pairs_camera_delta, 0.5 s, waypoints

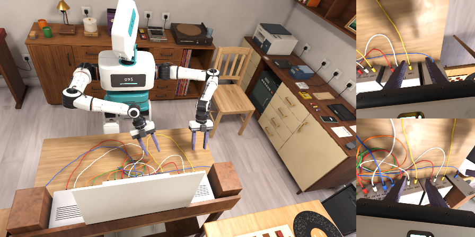R -142 183 1211, 32 85 41, 94 -33 -4, 59. L 123 171 1283, -4 93 37, 96 -7 27, 59. Base. Camera 1151, 16 -68 -71

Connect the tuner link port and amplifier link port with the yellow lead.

R: position x=-9 y=-23 z=+3 rotation rx=+0.4 ry=-0.2 rz=+0.1 grip=+23 | L: position x=+6 y=-23 z=+12 rotation rx=+0.4 ry=+0.1 rz=+0.0 grip=+20 | base forward=+0 left=+0 turn_left=+0.0
